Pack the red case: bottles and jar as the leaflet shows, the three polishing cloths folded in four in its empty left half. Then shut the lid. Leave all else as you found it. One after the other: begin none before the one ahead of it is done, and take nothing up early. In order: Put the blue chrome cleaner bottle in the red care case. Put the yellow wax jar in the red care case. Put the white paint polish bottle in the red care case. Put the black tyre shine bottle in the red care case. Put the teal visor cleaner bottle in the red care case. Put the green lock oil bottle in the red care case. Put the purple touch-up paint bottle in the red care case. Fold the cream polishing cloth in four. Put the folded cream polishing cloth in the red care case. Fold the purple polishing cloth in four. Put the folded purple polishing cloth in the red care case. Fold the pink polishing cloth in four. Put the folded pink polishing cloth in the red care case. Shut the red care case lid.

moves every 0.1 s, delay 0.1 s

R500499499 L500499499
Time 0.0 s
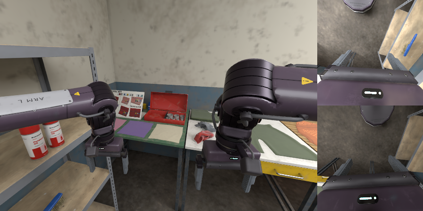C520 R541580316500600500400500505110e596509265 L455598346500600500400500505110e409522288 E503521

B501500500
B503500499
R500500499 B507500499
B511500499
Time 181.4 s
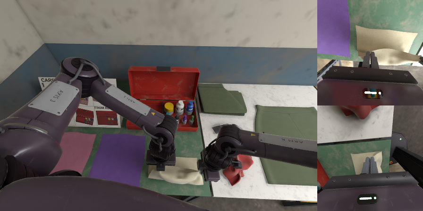C551 R550670290500600500496500400002e611566267 L502665296499600500600501497003e444563326 E517552

R499508506 L499510509
R498508505 L499510509
R499507504 L499510509
R499507505 L499510508
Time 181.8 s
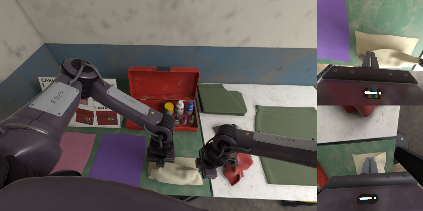C551 R549674293500600500496500400002e609568268 L502670301499600500600501497003e443564326 E517552

R499508505 L499510508
R498508505 L499511508
R499508504 L499511507
R499508504 L499511507
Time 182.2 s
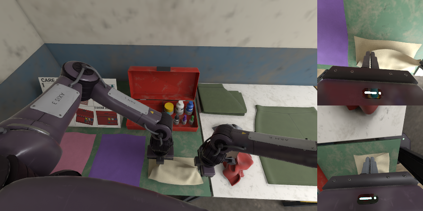C551 R549678296500600500496500400002e607570269 L501675305499600500600501497003e442566326 E517552

R499508504 L500511507
R499508504 L500511507
R499508503 L499511507
R500509503 L499512506
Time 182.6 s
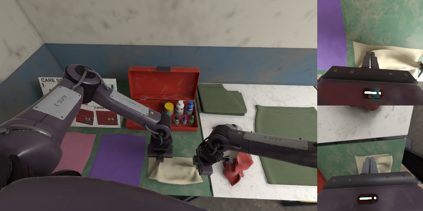C551 R549681298500600500496500400002e605572270 L501680308499600500600501497003e443568325 E517552

R499509503 L499512505
R499507502 L500510504
R501506500 L500507502
hold
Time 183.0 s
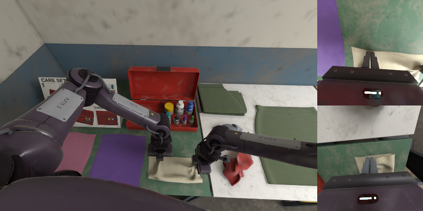C551 R549685299500600500496500400002e603574271 L501685311500600500600500497003e444571325 E517552

hold
hold
hold
R499499503 L499500503
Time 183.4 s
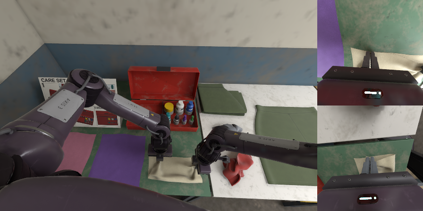C551 R549686299500600500496500400002e603574271 L501686311500600500600500497003e444571324 E517552

R500500507 L500500507
R500501505 L500501505
R500502501 L500502501
R499502499 L499502499
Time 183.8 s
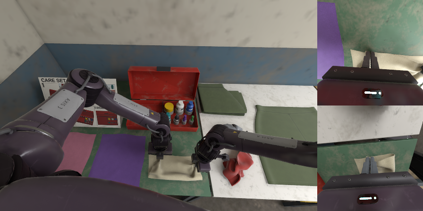C551 R549686301500600500496500400002e602574271 L501686313500600500600500497003e444571324 E517552

R499502499 L500502499
hold
L499501499
R500501499
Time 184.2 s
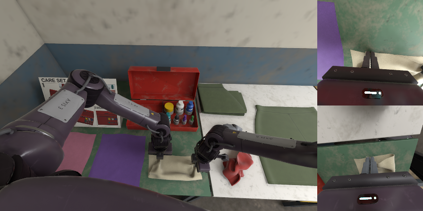C551 R549687302500600500496500400002e602575272 L501687313500600500600500497003e444572325 E517552

hold
R500500499 L500499499
hold
hold
hold
R500499499
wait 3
R499500499500500500514 L500499499500500500507
R499500499500500500508
hold
hold
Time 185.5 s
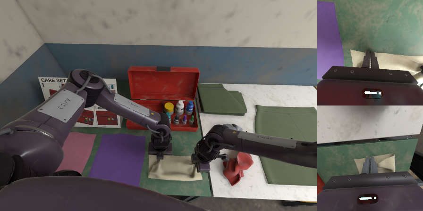C551 R549687301500600500496500400002e602575272 L502687313500600500600500497003e444571324 E517552

hold
hold
R500500499500500500497
L499500499
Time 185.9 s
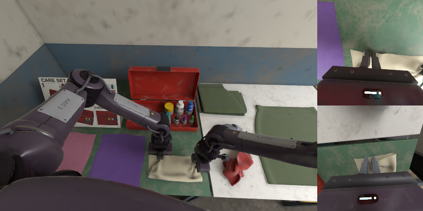C551 R549687301500600500496500400010e602575272 L502687313500600500600500497009e444571324 E517552

R500500499500500500505
hold
hold
hold
hold
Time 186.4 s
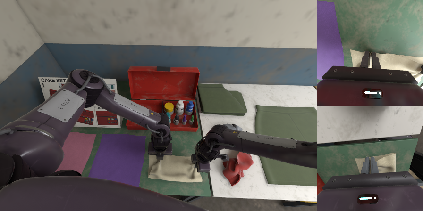C551 R549687301500600500496500400008e602575271 L501687313500600500600500497009e444572324 E517552

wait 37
R500500499500500500508 L500500500500500500507
R500500500 L499500499
R500501500500500499514 L498501499500500500514
R500501501 L497501499
R500501502500500500506 L496501499500500500519
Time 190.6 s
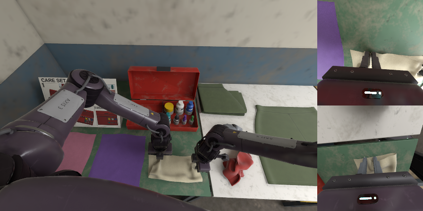C551 R549687302500600500496500400022e602575272 L501687313500600500600500497011e444572324 E517552

R500501503 L496501500
R500501504500500500506 L495501500500500500507
R500501504 L494501500
R500501503500500500506 L494501499500500500507
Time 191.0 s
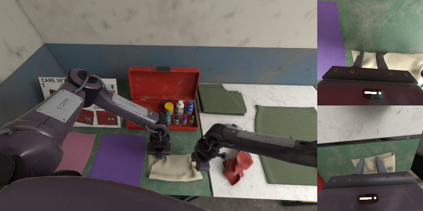C551 R549687303500600500496500400034e601575272 L500687313500600500600500497037e442571325 E517552

R500501503 L494501499
R500501504 L495501499
R500501504 L495501500
R501501503 L494501500
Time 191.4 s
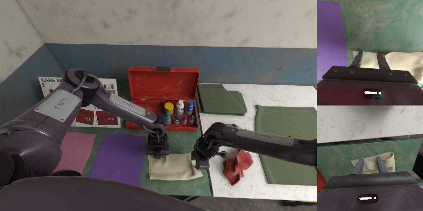C551 R549687305500600500497500400039e601575273 L498687313500600500600500497044e441571324 E517552

R501501502 L494501499
R500501502 L495501499
R500501502
hold
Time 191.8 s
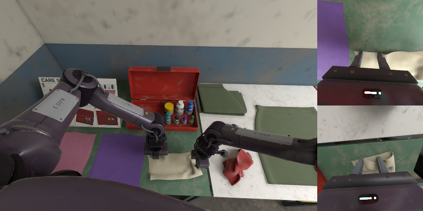C551 R549687306500600500497500400039e601575273 L497687313500600500600500497044e439571324 E517552

hold
hold
R501494499 L498494499
R501485499 L498485499
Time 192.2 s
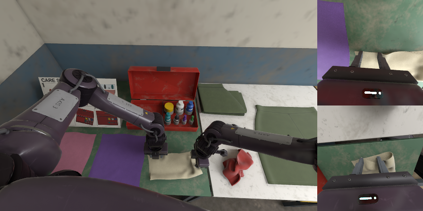C551 R549687306500600500497500400040e600575273 L496687313500600500600500497044e439571324 E517552

R501477499 L500476499
R502472497500500499506 L502470497500500500508
R507471494 L506469492
R512473492500500500512 L509471488500500501515
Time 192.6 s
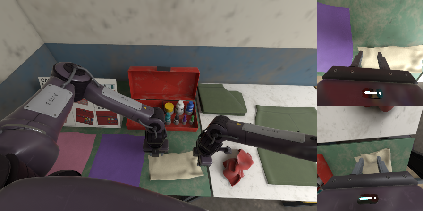C551 R550678306500600500496500400040e603570272 L497678313500600500600500497044e436566325 E517552

R514475490e516483489 L512472487e511486505
R516475490500500500517e516483488 L513473487500500500509
R516476489e516484486 L512473487
R514476489500500500503 L511474486500500500503
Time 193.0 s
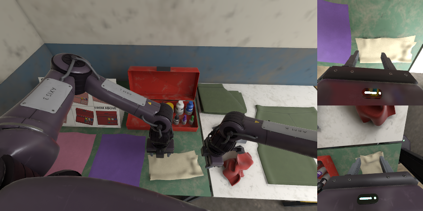C551 R556665302500600500496500400057e611563267 L502664307500600500600500497067e439560327 E517552

R511480492 L509478488
R508486494 L506485492
R504493496 L503492496
hold
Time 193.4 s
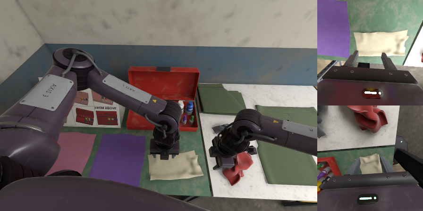C551 R561658299500600500496500400060e616558261 L506655303500600500600500497070e443557328 E517552

hold
hold
hold
L503505498500499500505
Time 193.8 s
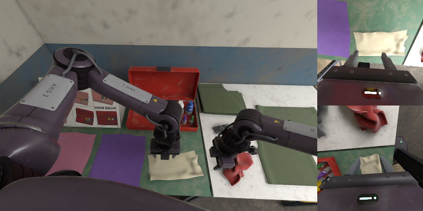C551 R561658298500600500496500400060e616558261 L506655303500600500600500497070e443556327 E517552

L507511498500499500514
L511518498501498500500
L514522498501497500524
L515524497500497500500
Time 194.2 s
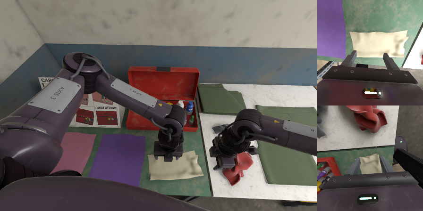C551 R561658299500600500496500400060e616558261 L510661303500600500600500499088e447560327 E517552

L515524497500497500506
L514524497500497500500
L512525498
L509526498501499499500
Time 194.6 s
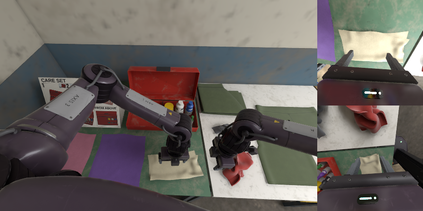C551 R561658298500600500496500400060e616558261 L516671302499600500600501503100e455567325 E517552

L507526498
L505521498
L503515499
L501510499
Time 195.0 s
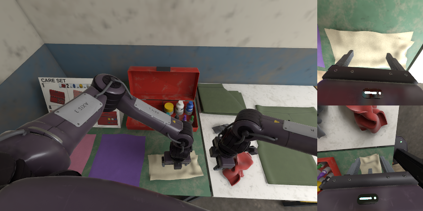C551 R561658298500600500496500400060e616558261 L520683301500600500600500504100e460574322 E517552

L499506499500500500500
L499505499
L499505500
L499504500
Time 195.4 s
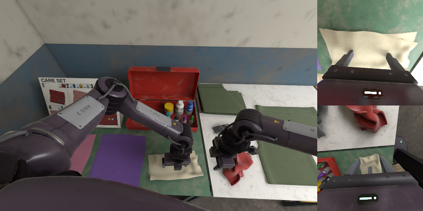C551 R561658298500600500496500400060e616558261 L520686301499600500600501504100e461576321 E517552

L499504499
hold
hold
hold
L499502499500500500492
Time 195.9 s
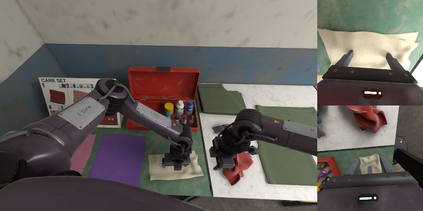C551 R561658299500600500496500400060e616558261 L520687301500600500600500504100e461577321 E517552

hold
hold
hold
L498502499500500500497
hold
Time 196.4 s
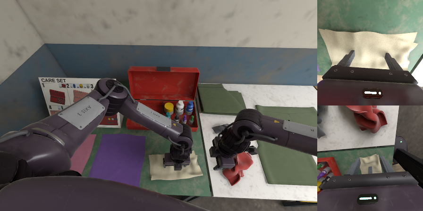C551 R561658299500600500496500400060e616558261 L520687301500600501600500504092e462577321 E517552

L498502499500500500494
hold
L498502499500500500497
hold
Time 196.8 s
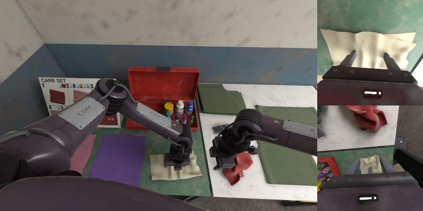C551 R561658299500600500496500400060e616558261 L520687301500600501600500504084e461577321 E517552

L498502499500500500494
hold
L498502499500500500497
hold
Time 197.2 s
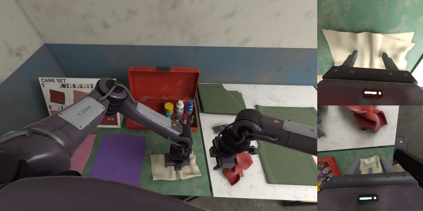C551 R561658299500600500496500400060e616558261 L520687301500600501600500504075e461577321 E517552

L498502500500500500494
hold
hold
hold
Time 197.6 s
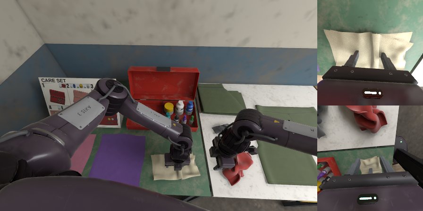C551 R561658299500600500496500400060e616558261 L520687301500600501600500504067e461577321 E517552

L498502500500500500492
hold
L498502499500500500497
hold
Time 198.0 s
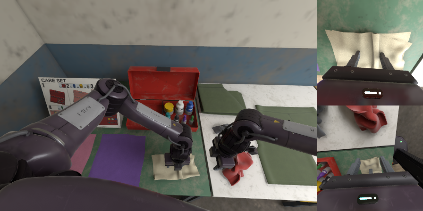C551 R561658299500600500496500400060e616558261 L520687301500600500600500504059e461577321 E517552

L498502499500500500494
hold
L498502500500500500497
hold
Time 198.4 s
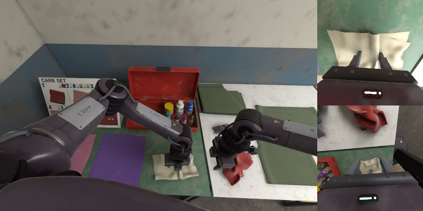C551 R561658299500600500496500400060e616558261 L520687301500600500600500504051e461577321 E517552

L498502499500500500493
hold
hold
hold
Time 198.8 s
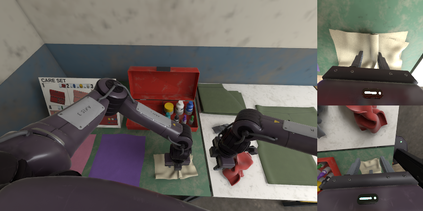C551 R561658299500600500496500400060e616558261 L520687301500600500600500504042e461577321 E517552

L498502499500500500491
hold
hold
hold
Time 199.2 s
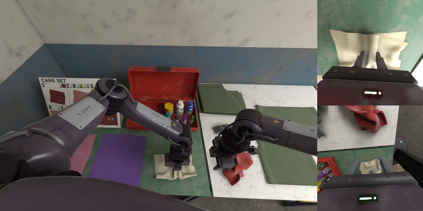C551 R561658299500600500496500400060e616558261 L520687301500600500600500504034e461577321 E517552

L498502500500500500492
hold
L498502500500500500497
hold
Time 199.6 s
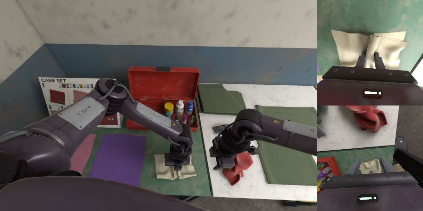C551 R561658299500600500496500400060e616558261 L520687301500600500600500504024e461577321 E517552

L498502500500500500493
hold
hold
hold
L498502499500499500491
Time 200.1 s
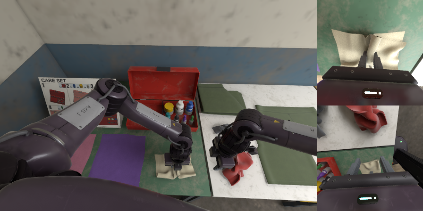C551 R561658299500600500496500400060e616558261 L520687301500600500600500504018e461577321 E517552

Le504498500
hold
hold
L499502499500500500493
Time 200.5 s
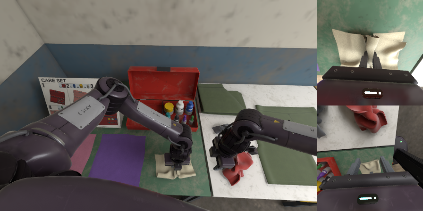C551 R561658299500600500496500400060e616558261 L520687301500600500600500505013e462576321 E517552

hold
hold
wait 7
L499495499
L498487499
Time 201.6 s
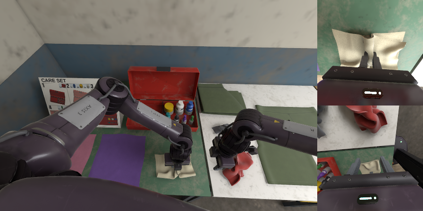C551 R561658299500600500496500400060e616558261 L520687301500600500600500505012e462576321 E517552

L498479500
L498473500
R499499499 L499472499
L498472500
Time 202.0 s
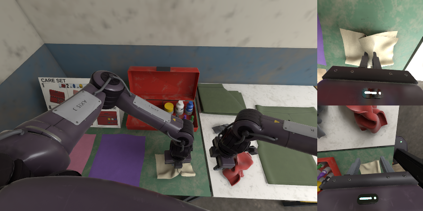C551 R561658298500600500496500400060e616558261 L520677301500600500600500505012e460572323 E517552

L496472501500497501500
L494473502500493501500
L492474504500491500500
L491476505500490500500
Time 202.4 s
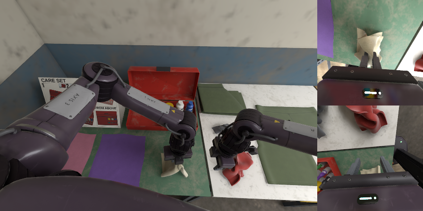C551 R561658299500600500496500400060e616558261 L518665302500600500599500512012e457566325 E517552

L489481506500488500500
L488486506500487500500
L487491507500486500500
L486496508500485500500e486496501
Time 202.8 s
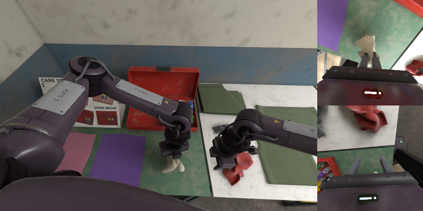C551 R561658299500600500496500400060e616558261 L514658305500600500595500530012e450562327 E517552

L485499508500485500500e488492501
L486498508499485500500e489489501
L486498508500485500500e486491501
L485499508500485500500
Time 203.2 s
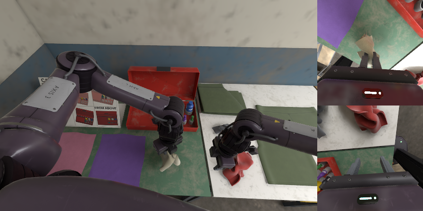C551 R561658299500600500496500400060e617558261 L509657309500600500587500549012e444559327 E517552

L486498508500485500500
L486498508500485500500
L485498508500484500500
L485498508500484500500
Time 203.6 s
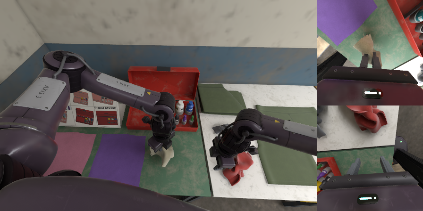C551 R561658298500600500496500400060e617558261 L502656313500600500571500570011e437558327 E517552

L486498508500485500500
L486498507500485500500
L486498507500485500500
L486499508500486500500
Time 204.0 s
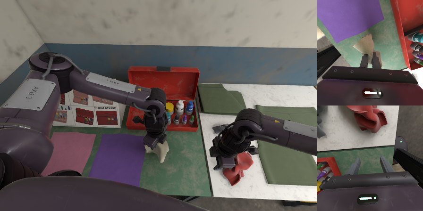C551 R561658298500600500496500400060e617558261 L496655317500600500553500585011e429558325 E517552

L488499506500488501500
L492499504500491501500
L496499502
hold
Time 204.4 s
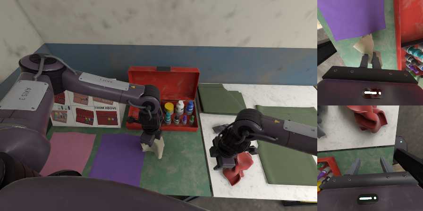C551 R561658298500600500496500400060e617558261 L492655320499600500539501592011e425558324 E517552

hold
hold
hold
hold
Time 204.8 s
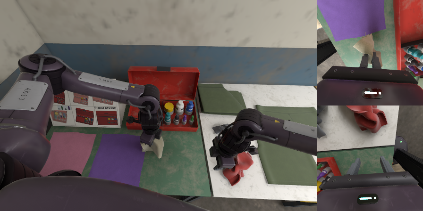C551 R561658298500600500496500400060e617558261 L492655320499600500538501592011e424558324 E517552

hold
hold
hold
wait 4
L501500494500498499500
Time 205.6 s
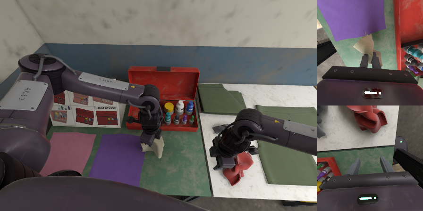C551 R561658298500600500496500400060e617558261 L492655320499600500538501592011e424558324 E517552

L504500490500497499500
L506500485501496500500e509500503
L507501481500494500500
L508501479500494500500
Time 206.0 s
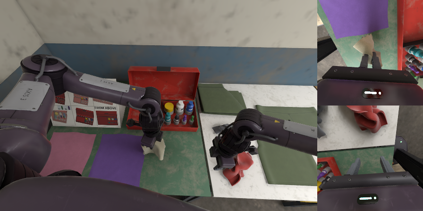C551 R561658298500600500496500400060e617558261 L493655317500600500535500594011e426559324 E517552

L508501479500494500500
L508501479500494500500
L508501479500494500500e517502503
L508501479500494500500e519494505
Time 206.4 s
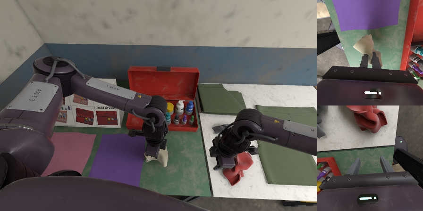C551 R561658299500600500496500400060e617558261 L497656307500600500525500597011e431561325 E517552

L508501479500494500500e518497504
L507502479500494500500
L507502479500495500500
L507504480500495499500
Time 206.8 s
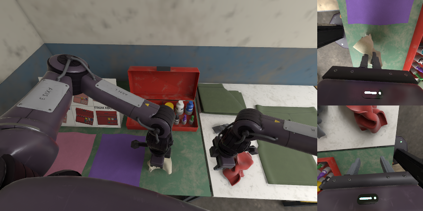C551 R561657299500600500496500400060e616558261 L500657298500600500516500599011e438561326 E517552

L506506481500495499500
L505508481500496500500
L505509481500496500500
L505510483500496500500
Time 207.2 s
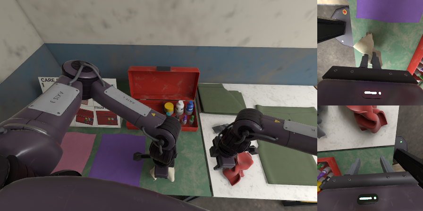C551 R561657299500600500496500400060e617558261 L504660290500600500509500600011e445565326 E517552

L503511486500496500500
L502512494
L501514502
L500516508
